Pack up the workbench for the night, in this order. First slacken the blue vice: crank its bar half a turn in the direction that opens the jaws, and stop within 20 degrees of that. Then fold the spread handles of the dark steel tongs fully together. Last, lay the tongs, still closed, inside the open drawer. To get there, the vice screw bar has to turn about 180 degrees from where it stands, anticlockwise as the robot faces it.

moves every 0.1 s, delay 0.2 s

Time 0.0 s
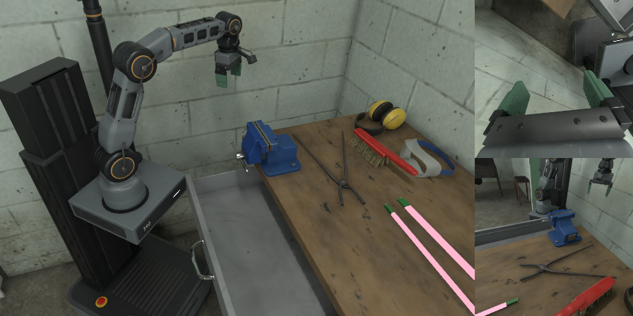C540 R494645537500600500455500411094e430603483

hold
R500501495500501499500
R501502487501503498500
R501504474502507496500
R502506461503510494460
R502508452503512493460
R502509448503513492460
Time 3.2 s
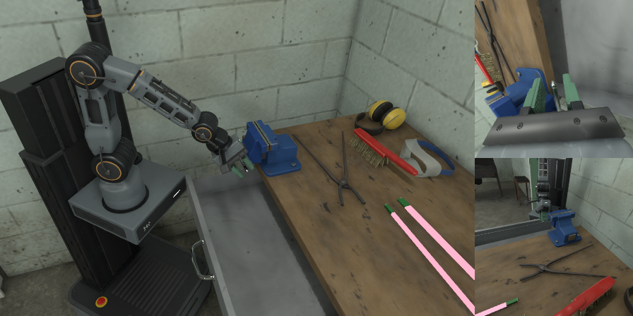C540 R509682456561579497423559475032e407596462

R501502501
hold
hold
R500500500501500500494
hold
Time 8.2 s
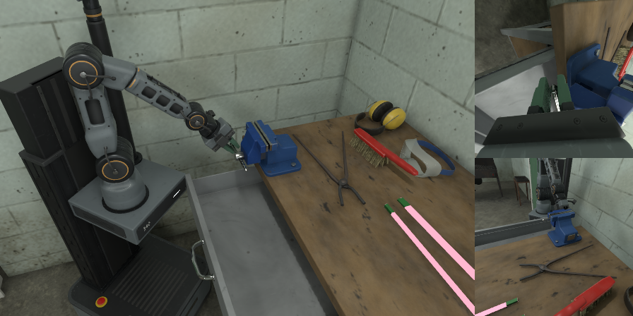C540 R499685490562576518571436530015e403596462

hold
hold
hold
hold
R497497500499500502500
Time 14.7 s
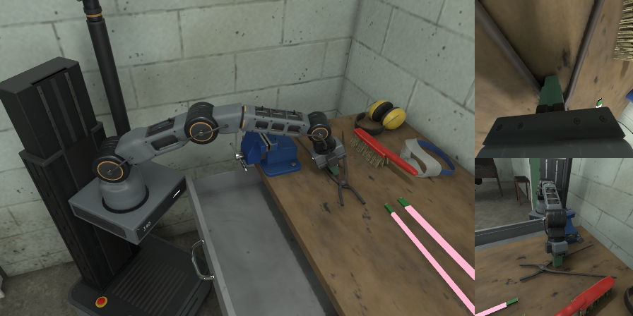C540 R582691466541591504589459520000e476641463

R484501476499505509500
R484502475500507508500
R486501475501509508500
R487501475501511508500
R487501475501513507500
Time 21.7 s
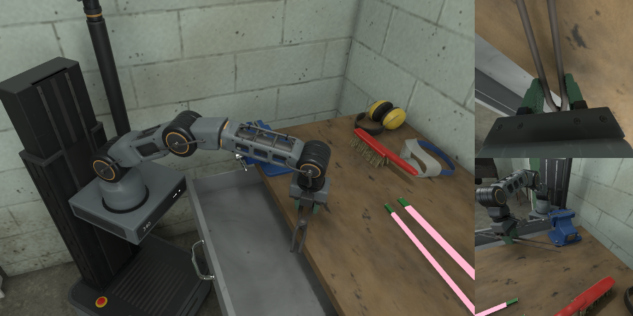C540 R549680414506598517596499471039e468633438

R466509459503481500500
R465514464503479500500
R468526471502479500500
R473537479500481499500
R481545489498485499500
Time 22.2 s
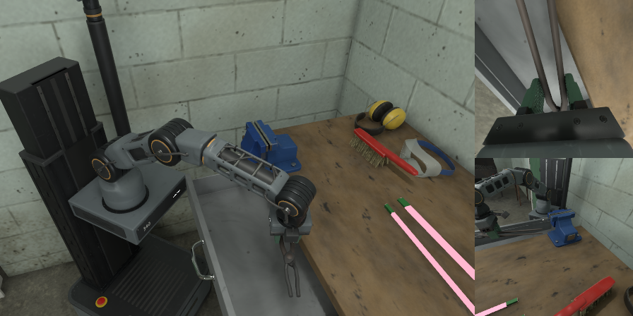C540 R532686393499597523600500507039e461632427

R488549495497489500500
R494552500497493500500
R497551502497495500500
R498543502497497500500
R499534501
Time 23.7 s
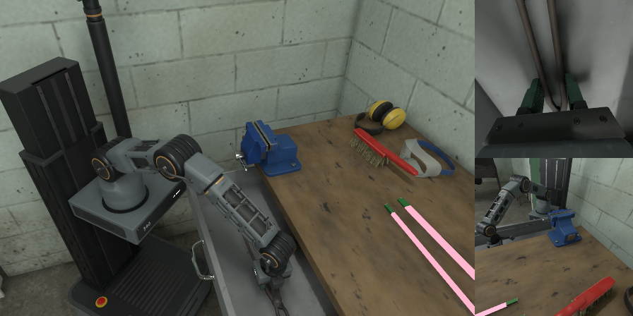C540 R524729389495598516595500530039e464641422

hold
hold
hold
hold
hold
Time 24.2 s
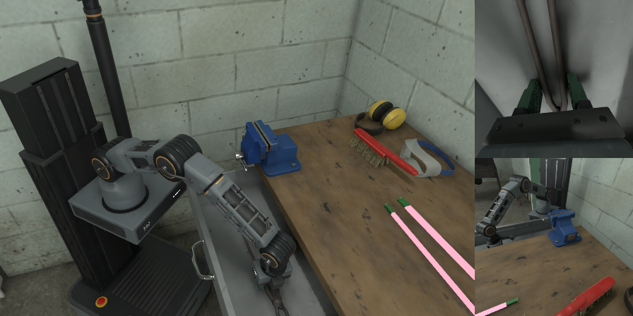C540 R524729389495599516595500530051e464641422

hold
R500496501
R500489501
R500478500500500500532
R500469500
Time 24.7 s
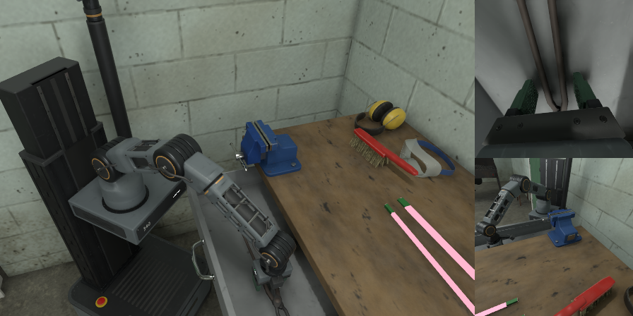C540 R524729389495598516595500530063e464641422

R500460500
R500452500
R500448499
R500446499
R500447500
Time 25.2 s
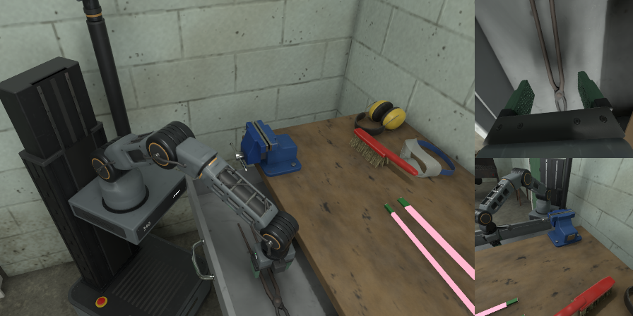C540 R524709389495599516595500530081e460633425

R500447500
R500455500
R500468500
R500482500
R500492500
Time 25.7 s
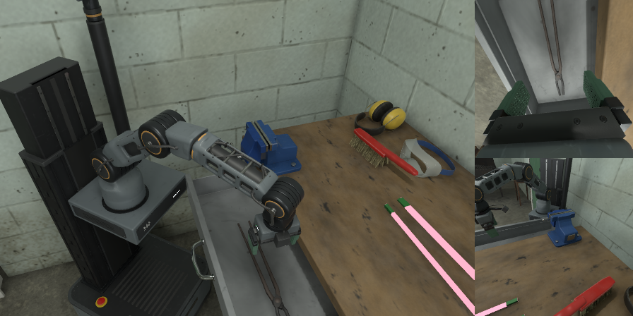C540 R524683389495599516595500530094e456626428

hold
hold
hold
hold
hold
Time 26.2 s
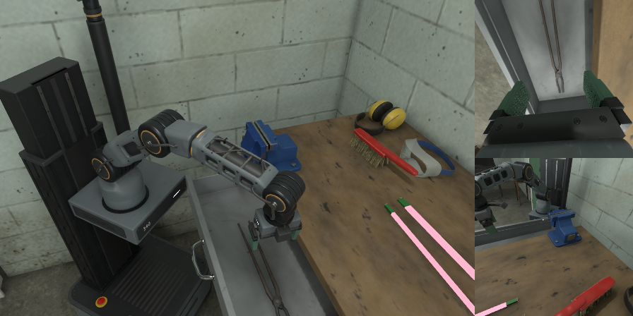C540 R524680389495598516595500530094e456626428

hold
hold
hold
hold
hold
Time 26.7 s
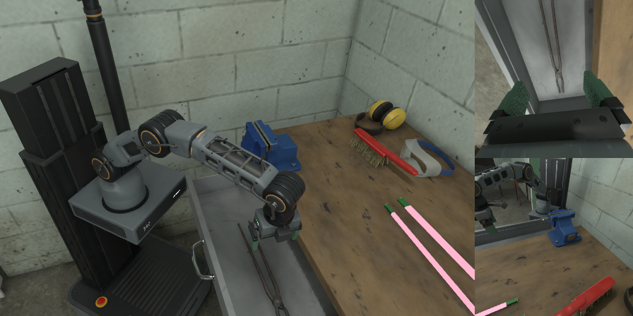C540 R524680389495598516595500530094e456626428

hold
hold
hold
hold
hold
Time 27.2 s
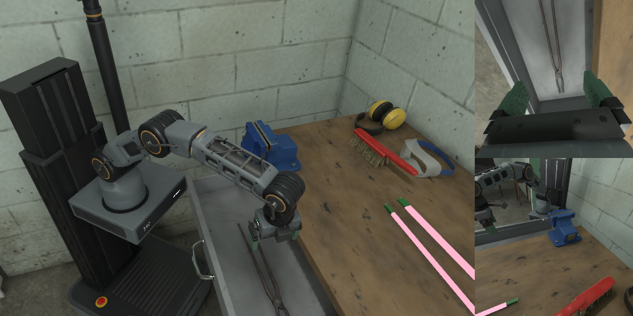C540 R524680389495598516595500530094e456626428

hold
hold
hold
hold
hold
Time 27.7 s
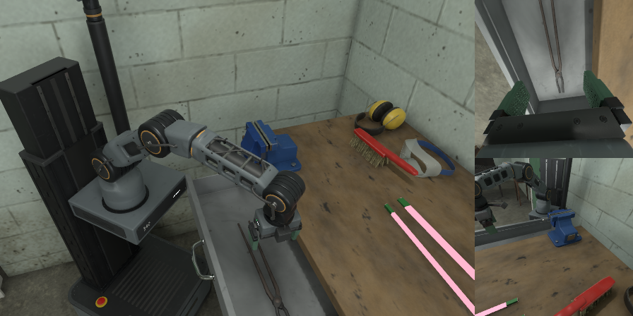C540 R524680389495598516595500530094e456626428

done
